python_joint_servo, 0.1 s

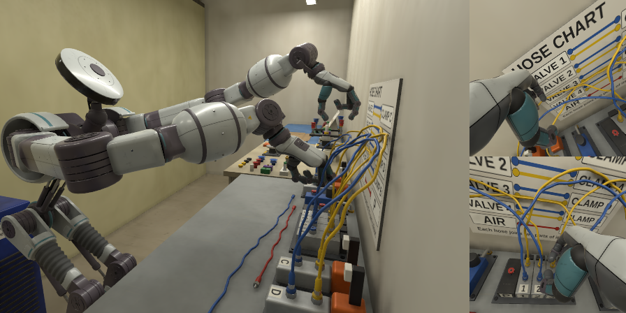R joints 131 28 -82 77 65 -69 75, 987 -42 162, 10 34 -93, 96 -28 0, 9, tips 24 38 133, 26 79 135, 8 55 93. L joints 143 22 -76 46 70 -76 23, 1050 195 347, 10 0 -100, -100 1 -10, 41, tips 22 -16 146, 22 -100 148, 9 -54 92. Torso joints 280. Base. Camera 1027 -892 433, -30 93 -22, 95 32 1
right.servo_j([2.287, 0.494, -1.435, 1.339, 1.128, -1.199, 1.310])
right.gripper.move(0.009)
right.move_thumb(0.024, 0.038, 0.133)
right.move_index(0.026, 0.079, 0.135)
right.move_middle(0.008, 0.055, 0.093)
left.servo_j([2.488, 0.382, -1.330, 0.803, 1.227, -1.321, 0.402])
left.gripper.move(0.041)
left.move_thumb(0.022, -0.016, 0.146)
left.move_index(0.022, -0.100, 0.148)
left.move_middle(0.009, -0.054, 0.092)
torso.move(0.280)
base.move(0.000, 0.000, 0.000)

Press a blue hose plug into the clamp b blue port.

right.servo_j([2.292, 0.513, -1.434, 1.383, 1.127, -1.216, 1.333])
right.move_middle(0.008, 0.055, 0.094)
left.servo_j([2.518, 0.457, -1.340, 0.955, 1.241, -1.378, 0.476])
